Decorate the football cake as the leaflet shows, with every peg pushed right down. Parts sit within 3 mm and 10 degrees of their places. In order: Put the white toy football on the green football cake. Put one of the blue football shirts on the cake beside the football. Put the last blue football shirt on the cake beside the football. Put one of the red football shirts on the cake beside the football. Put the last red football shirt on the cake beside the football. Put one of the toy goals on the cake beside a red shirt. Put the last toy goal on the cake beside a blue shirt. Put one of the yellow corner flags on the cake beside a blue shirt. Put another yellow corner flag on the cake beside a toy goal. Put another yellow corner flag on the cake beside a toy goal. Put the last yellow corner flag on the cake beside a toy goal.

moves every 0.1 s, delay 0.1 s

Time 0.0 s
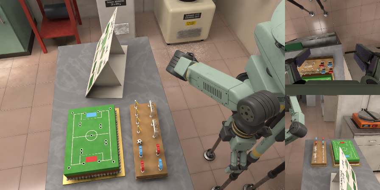C552 R570670325500600500500500400120e539648400

hold
R500497500
R500490500e500491500
R500482500e500482500
R501479500e499478500
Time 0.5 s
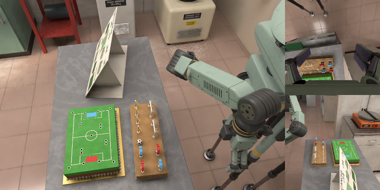C552 R570666325500600500500500400120e539644400

R500482500e499480500
R500489500e500488500
hold
R500500500
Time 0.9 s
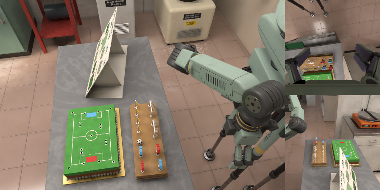C552 R570661325500600500500500400120e539639400

hold
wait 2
B502504498
B505510495
B508517491
